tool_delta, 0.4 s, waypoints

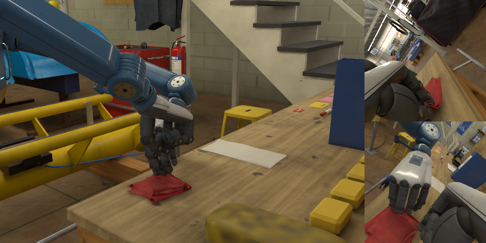R -48 371 945, 4 100 6, 64 -7 76, 0, tips 30 63 114, 25 66 176, 8 62 106, -14 57 94, -32 55 85. L -69 449 1048, 10 92 -37, 59 24 77, 0, tips 18 -56 177, 31 -73 179, 5 -73 179, -18 -70 173, -39 -73 155. Camera 1345, 0 28 96, 100 1 0

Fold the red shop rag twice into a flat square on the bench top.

R501500500500500500500t500500500i500502501m500500500r500500500l500500500 L498503497500500500526t503516499i499480500m500483499r500476501l499477501
